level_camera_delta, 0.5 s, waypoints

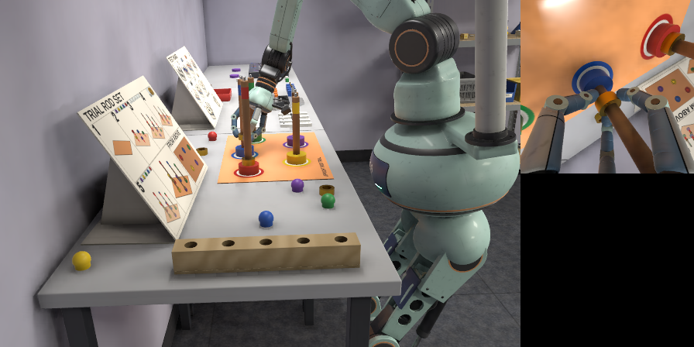R -62 375 1309, -42 84 -35, -64 -55 -54, 31, tips 0 -22 146, 21 12 146, -20 11 146. Base. Camera 433, -1 35 94, 100 4 0

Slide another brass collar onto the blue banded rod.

R500508500501500500486t500501500i496498499m502499499 B500500500
